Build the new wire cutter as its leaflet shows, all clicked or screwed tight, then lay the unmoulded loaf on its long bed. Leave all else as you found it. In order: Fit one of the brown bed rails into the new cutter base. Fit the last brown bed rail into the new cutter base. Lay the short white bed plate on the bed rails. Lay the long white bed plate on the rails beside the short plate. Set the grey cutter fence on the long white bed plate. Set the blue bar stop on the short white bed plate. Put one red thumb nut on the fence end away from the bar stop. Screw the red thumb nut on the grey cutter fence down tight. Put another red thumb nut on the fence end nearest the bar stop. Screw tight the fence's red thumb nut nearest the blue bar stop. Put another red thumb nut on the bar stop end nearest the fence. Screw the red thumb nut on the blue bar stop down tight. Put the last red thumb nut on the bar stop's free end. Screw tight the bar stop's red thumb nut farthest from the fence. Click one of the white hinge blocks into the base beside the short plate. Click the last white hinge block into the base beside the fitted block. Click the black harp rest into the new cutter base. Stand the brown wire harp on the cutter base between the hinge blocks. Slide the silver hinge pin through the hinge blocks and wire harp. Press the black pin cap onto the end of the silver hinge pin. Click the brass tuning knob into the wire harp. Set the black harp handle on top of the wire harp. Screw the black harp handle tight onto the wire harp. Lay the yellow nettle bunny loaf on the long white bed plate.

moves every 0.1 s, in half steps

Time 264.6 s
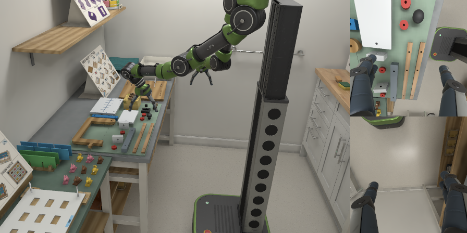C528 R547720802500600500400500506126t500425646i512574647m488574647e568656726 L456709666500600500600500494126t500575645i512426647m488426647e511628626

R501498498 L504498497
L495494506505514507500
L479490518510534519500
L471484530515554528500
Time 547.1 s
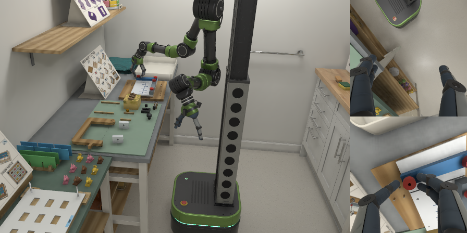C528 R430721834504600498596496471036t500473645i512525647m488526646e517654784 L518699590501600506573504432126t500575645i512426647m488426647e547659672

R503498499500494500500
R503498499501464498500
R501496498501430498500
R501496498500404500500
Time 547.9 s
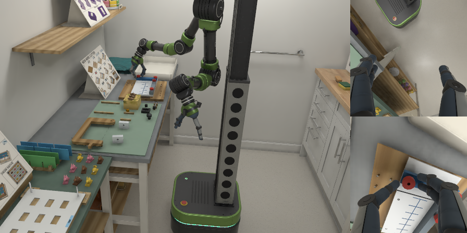C528 R430721834505600502587495548037t500472645i512526647m488526646e512650790 L519699590501600506573504432126t500575645i512426647m488426647e547659672

R503496499499394502500
R507498508495424504500
R511498517492458507500
R503498524
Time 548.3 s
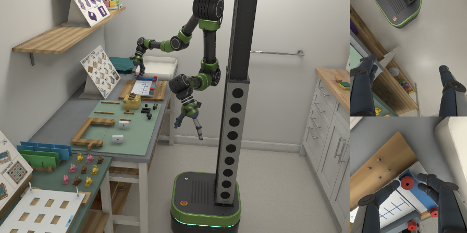C528 R431721835501600502555498584037t500472645i512526647m488526646e506646796 L518699590501600506573504432126t500575645i512426647m488426647e547659672

R493498526496494503500
R489498530t500501500
R491498536500498500500
R503498538t500504500
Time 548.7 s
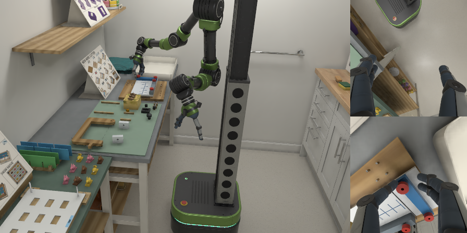C528 R429721839500600500552500585040t500469646i512526647m488526646e502642801 L519699589501600506573504432126t500575645i512426647m488426647e547659672

R517498536500498500500
R532498526t500505500
R540500514t500506499
R544500498501498498500
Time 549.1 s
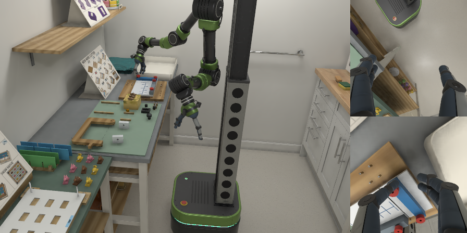C528 R432720845499600500551500586036t500473646i512526647m488526646e503641804 L518699590501600506573503432126t500575645i512426647m488426647e547659672

R544502485501496498500
R535500471
R526500464t500497501
R512502459501498498500t500496501
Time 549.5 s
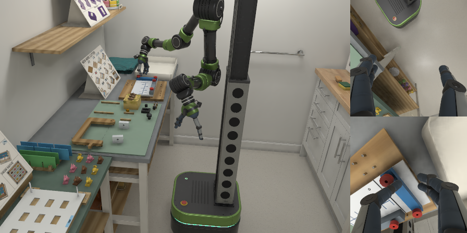C528 R438720842500600500550500587032t500478644i512526647m488526646e509646800 L519699590501600506573504432126t500575645i512426647m488426647e547659672

R498500461t500495501
R484500467500498500500t500494501
R471500474500498500500t500493502
R465500489500498500500t500493502
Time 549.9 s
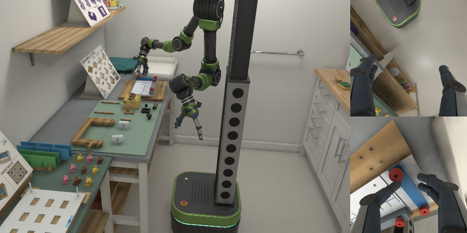C528 R437721836501600500548500588034t500475645i512526647m488526646e509647797 L519699590501600506573504432126t500575645i512426647m488426647e547659672

R462498500502498501500t500493501
R462498512502498501500
R468498519t500499500
R478498529t500501500
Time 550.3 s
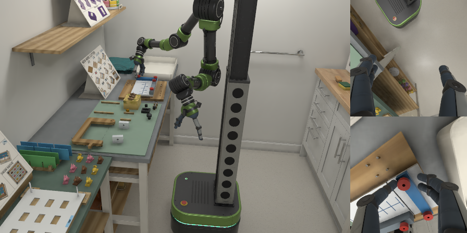C528 R430721837500600500547500588041t500468646i512526647m488526646e503643800 L518699590501600506573504432126t500575645i512426647m488426647e547659672

R490498533500498500500t500503499
R504498536t500504499
R517496532t500505499
R528496524500498500500
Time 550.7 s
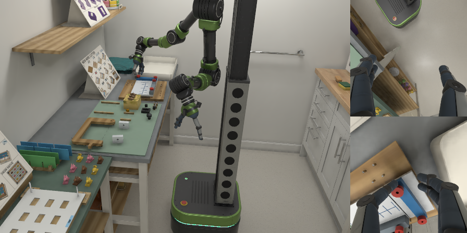C528 R429721843500600500546500589041t500469646i512526647m488526646e500638805 L519699590501600506573504432126t500575645i512426647m488426647e547659672

R538498513500496500500t500506499
R543500500t500506499
R545502487500496500500
R532500485
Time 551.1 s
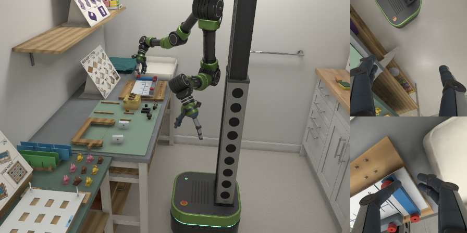C528 R435721845500600500545500589032t500477644i512526647m488526646e504641804 L518699590501600506573503432126t500575645i512426647m488426647e547658672

R518500487t500498501
Rt500497501
Rt500496501
Rt500495501
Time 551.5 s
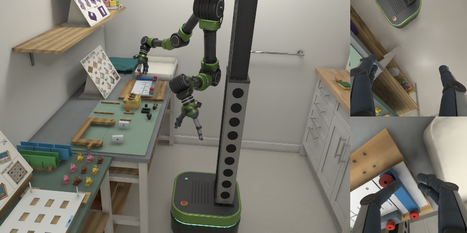C528 R437721844500600500544500590032t500477645i512526647m488526646e506643802 L519699590501600506573504432126t500575645i512426647m488426647e547659672

Rt500494501
R505500491t500493501
R510500480500498500500
R510500467t500492502
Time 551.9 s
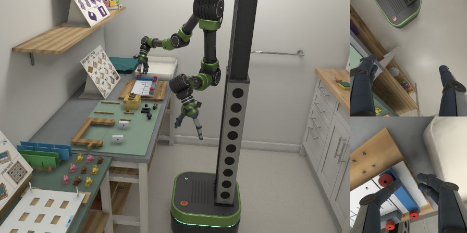C528 R438721843500600500544500590033t500476645i512526647m488526646e507644802 L519699590501600506573504432126t500575645i512426647m488426647e547659672

R503500459t500492502
R491500457500498500500t500491502
R475498465t500491502
R467498476500498500500t500493501
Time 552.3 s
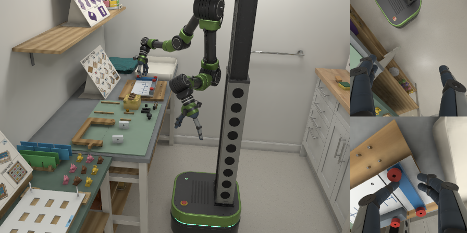C528 R437721837500600500543500590039t500470646i512526647m488526646e508646798 L519699590501600506573504432126t500575645i512426647m488426647e547659672

R463498492500498500500
R464498504500496500500
R468498513t500503499
R476498519t500505499
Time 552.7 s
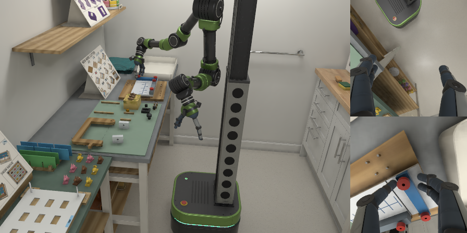C528 R431721837500600500541500591042t500467647i512526647m488526646e502642800 L518699590501600506573504432126t500575645i512426647m488426647e547659672

R483496527502498501500t500505499
R494496533t500505499
R507498535500498500500t500505499
R520498531500498500500t500506499
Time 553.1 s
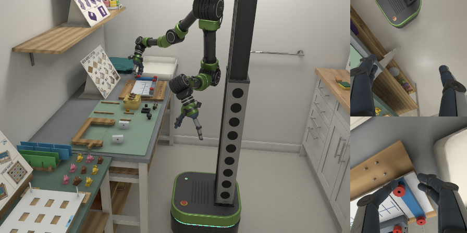C528 R428721842500600500540500592040t500469646i512526647m488526646e498637805 L519699590501600506573504432126t500575645i512426647m488426647e547659672

R533498524500496500500t500506499
R540498510t500506499
R547500497
R543500482500496500500
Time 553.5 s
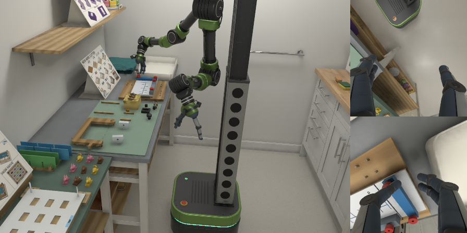C528 R433721845500600500539500592032t500477645i512526647m488526646e502639805 L518699590501600506573503432126t500575645i512426647m488426647e547658672

R535500471t500498500
R523500465t500497501
R510500460500498500500t500496501
R495500461t500494501
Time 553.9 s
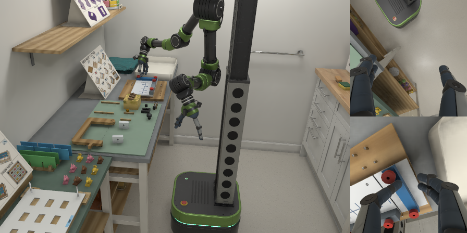C528 R438721841500600500538500593031t500478644i512526647m488526646e507644801 L519699590501600506573504432126t500575645i512426647m488426647e547659672

R480500465500496500500t500493501
R470500475500496500500t500492502
R464498488t500493502
R459498501t500494501
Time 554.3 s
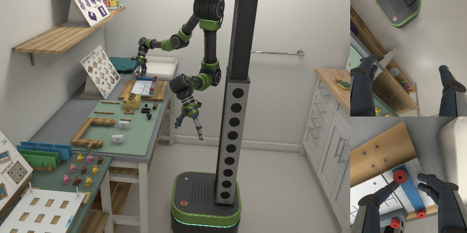C528 R435721836500600500536500593038t500471646i512526647m488526646e505644799 L519699590501600506573504432126t500575645i512426647m488426647e547659672

R462498512500498500500
R469498520
R479496527500498500500t500502500
R492496532t500504500
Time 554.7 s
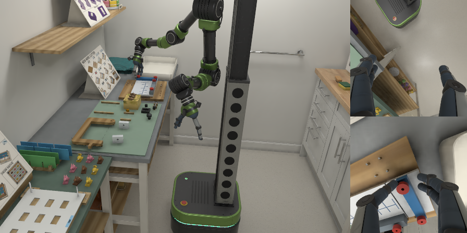C528 R428721839501600500535500594041t500468646i512526647m488526646e498638804 L518699590501600506573503432126t500575645i512426647m488426647e547659672

R505496534502498501500
R518498530t500505499
R530498525500496500500
R538498513t500506499
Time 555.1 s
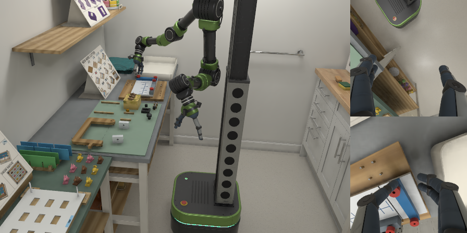C528 R429721844500600501534500594039t500470646i512526647m488526646e497635808 L518699590501600506574504432126t500575645i512426647m488426647e547659672

R547500500t500505499
R547500484500496500500t500502500
R539500473500496500500
R526500464t500497501
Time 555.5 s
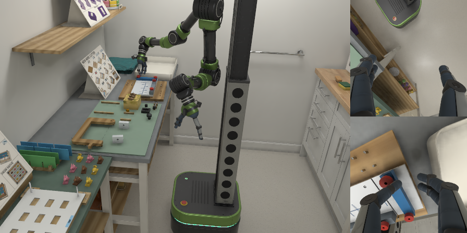C528 R436721844500600500533500595032t500477645i512526647m488526646e503640804 L519699590501600506573504432126t500575645i512426647m488426647e547658672

R512500459500496500500t500496501
R496500460t500495501
R483500464t500494501
R471500474500498500500t500493501
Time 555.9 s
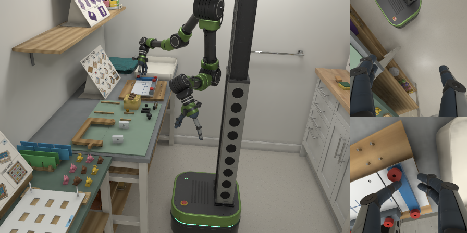C528 R437721838500600500531500595033t500476645i512526647m488526646e505644800 L519699590501600506573504432126t500575645i512426647m488426647e547659672

R464498486500498500500t500494501
R464496491503498499500t500495501
R472494485508498497500
R485496481508484497500
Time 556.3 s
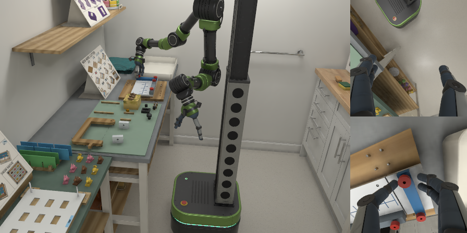C528 R431721835501600501529499596040t500469646i512526647m488526646e501641800 L518699590501600506573504432126t500575645i512426647m488426647e547659672

R495498484507456499500t500502500
R503500490503448499500t500503499
R503500495500460500500
hold
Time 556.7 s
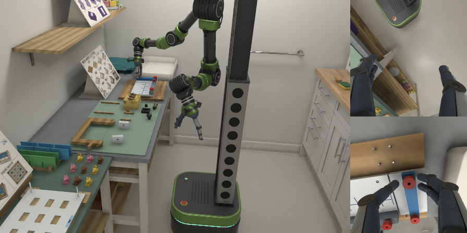C528 R430721834501600504506496600038t500472645i512526647m488526646e498639800 L519699590501600506573504432126t500575645i512426647m488426647e547659672

Rt500501500
hold
hold
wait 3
R504498500
